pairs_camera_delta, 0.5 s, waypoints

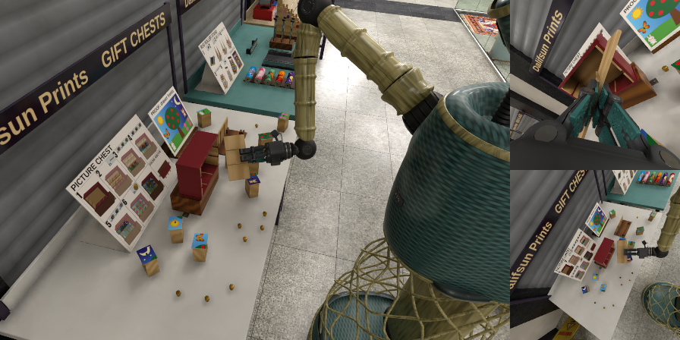R -40 -52 1274, -99 13 -6, 0 40 91, 4. Base. Camera 987, 5 -75 -66

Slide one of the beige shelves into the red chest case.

position x=-29 y=+58 z=-16 rotation rx=-18.0 ry=+7.5 rz=+13.7 grip=-4 | base forward=+0 left=+0 turn_left=+0.0
